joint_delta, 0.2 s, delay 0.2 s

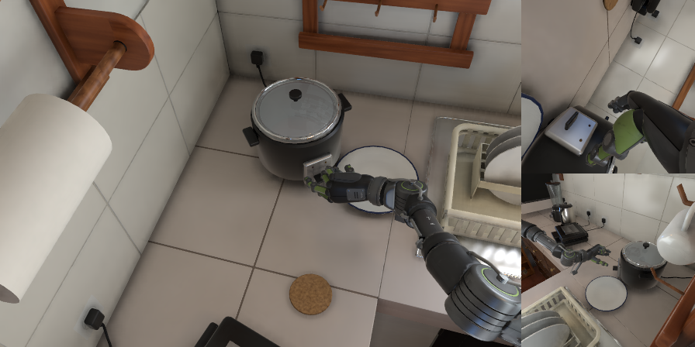R joints 116 -6 -57 90 -27 53 -11, 614 -470 1029, 58 -75 -31, 79 61 0, 83, tips 16 -2 113, 25 98 111, 7 102 114, -12 46 62, -26 44 57. Torso joints 757. Camera 480 201 1979, 25 -54 -80, -95 -30 -10

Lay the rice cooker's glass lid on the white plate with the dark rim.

R498499499500502500502500t500501500i500504499m500500500r500501501l500500500 T503
